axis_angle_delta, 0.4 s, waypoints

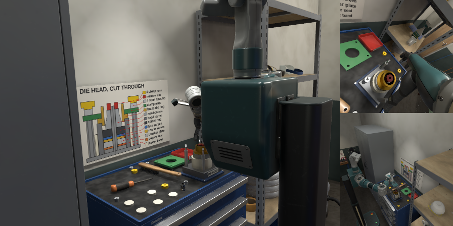R 464 -335 180, 0 -1 -100, 31 -95 1, 96, tips 14 -32 112, 22 126 110, 4 123 114, -15 99 116, -28 79 106. Base. Camera -296 634 496, 69 -70 -16, -72 -70 -4

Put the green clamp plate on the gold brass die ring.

position: 0.1 0.0 0.3; rotation: 0.07 0.13 0.99 0.2; thumb: 0.2 -0.4 -0.5; index: 0.0 0.4 -0.3; middle: -0.1 0.7 -0.4; ring: 0.3 3.0 -1.1; little: -0.3 4.6 -2.2
base: 0.0 0.0 0.0
